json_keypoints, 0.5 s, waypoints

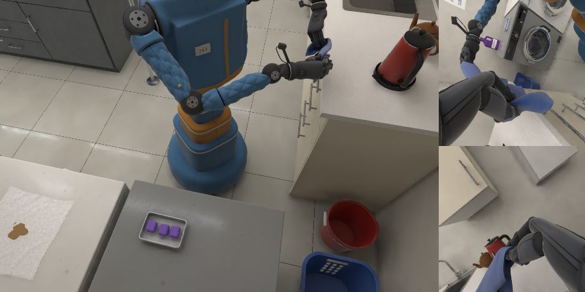R 440 297 1157, -26 95 -19, 94 29 20, 0, tips 17 36 125, 24 51 125, 6 53 126, -13 48 121. L 266 468 1033, 44 25 -86, -50 87 -1, 4, tips 17 -31 125, 24 -51 125, 6 -52 126, -13 -49 122. Camera 939 -480 1888, -45 28 -85, 54 84 -1
{"right": {"points": [470.2, 182.9, 1179.4, 430.3, 293.7, 1154.8, 449.0, 299.6, 1158.7], "thumb": [16.6, 36.2, 125.1], "index": [23.8, 50.7, 125.0], "middle": [5.6, 52.6, 125.8], "ring": [-12.6, 47.8, 120.8]}, "left": {"points": [213.7, 438.7, 1136.7, 260.4, 478.6, 1033.0, 272.3, 458.1, 1033.1], "thumb": [16.9, -31.4, 124.8], "index": [23.8, -51.3, 125.2], "middle": [5.6, -51.8, 125.6], "ring": [-12.7, -48.6, 121.6]}}

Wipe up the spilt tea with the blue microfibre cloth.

{"right": {"points": [470.4, 182.3, 1179.5, 430.2, 293.1, 1154.9, 449.5, 299.1, 1159.0], "thumb": [19.6, 61.5, 116.0], "index": [23.0, 38.8, 120.5], "middle": [5.6, 45.4, 122.2], "ring": [-12.5, 48.1, 120.7]}, "left": {"points": [214.0, 439.1, 1136.9, 261.2, 477.5, 1033.0, 271.2, 460.2, 1033.1], "thumb": [18.9, -56.6, 116.0], "index": [22.9, -37.8, 120.3], "middle": [5.6, -45.2, 121.9], "ring": [-13.1, -48.3, 120.9]}}
